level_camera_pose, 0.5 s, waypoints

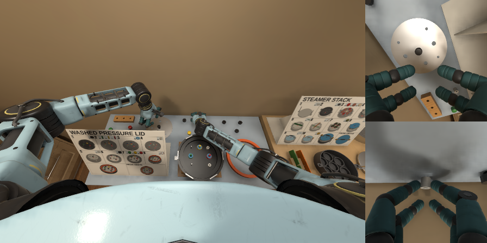R 103 699 441, 2 66 75, -100 0 2, 15, tips 19 -16 131, 19 15 131, -19 12 131, -19 -11 131. L -171 598 347, 0 100 0, -44 0 -90, 28, tips 19 22 109, 19 -22 109, -19 -22 109, -19 22 109. Base. Head 0 60. Camera 730, 0 87 49, 100 0 0
R526675360502566575400500502015t500500500i500500500m500500500r500500500 L457649337500600500456500410028t500500500i500500500m500500500r500500500 B500500500 E500500

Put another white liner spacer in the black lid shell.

R526666360500566575400500501000t500515494i500479491m500483492r500518491 L457649337500600500456500410029
